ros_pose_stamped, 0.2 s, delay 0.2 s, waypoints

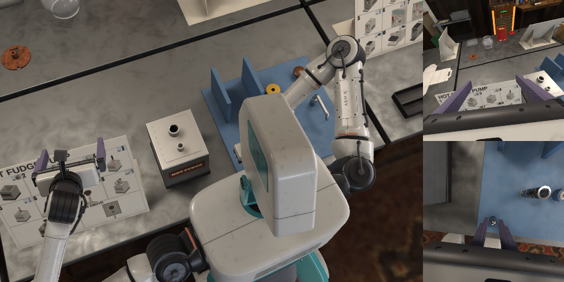R 292 -126 34, 0 0 -100, -7 -100 0, 30. L 404 352 387, 78 -16 -61, -20 -98 0, 128. Base. Camera -189 240 1460, 39 -18 -90, -42 -91 -1
right_pose: {position: {x: 0.2919, y: -0.1256, z: 0.0336}, orientation: {x: 0.999, y: -0.037, z: -0.001, w: 0.001}}
right_gripper: {position: 0.0298}
left_pose: {position: {x: 0.4043, y: 0.3522, z: 0.3865}, orientation: {x: 0.893, y: -0.089, z: 0.439, w: 0.045}}
left_gripper: {position: 0.1280}
base: {forward: 0.0000, left: 0.0000, turn_left: 0.000}

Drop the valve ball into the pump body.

right_pose: {position: {x: 0.2931, y: -0.1250, z: 0.0349}, orientation: {x: 0.999, y: -0.037, z: 0.000, w: 0.001}}
left_pose: {position: {x: 0.4044, y: 0.3523, z: 0.3864}, orientation: {x: 0.894, y: -0.083, z: 0.439, w: 0.041}}
base: {forward: -0.0006, left: 0.0000, turn_left: 0.000}
